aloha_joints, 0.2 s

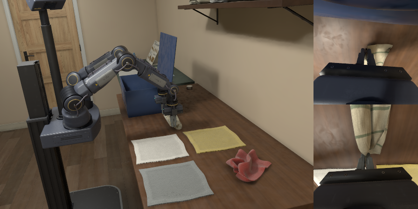R joints -13 65 -18 66 -5 52 -82, 605 -150 37, 0 0 -100, 100 1 0, 4. L joints -20 69 -18 64 -4 53 105, 600 74 37, 1 0 -100, 100 0 1, 8. Torso joints 545. Base. Camera 247 -1635 711, 17 93 -33, 98 -20 -8
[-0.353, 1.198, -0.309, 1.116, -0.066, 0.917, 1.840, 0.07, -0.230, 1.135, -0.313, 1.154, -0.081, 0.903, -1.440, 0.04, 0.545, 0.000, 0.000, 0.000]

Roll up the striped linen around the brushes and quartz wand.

[-0.363, 1.176, -0.311, 1.129, -0.066, 0.928, 1.842, 0.05, -0.238, 1.112, -0.314, 1.168, -0.083, 0.915, -1.437, 0.02, 0.545, 0.000, 0.000, 0.000]
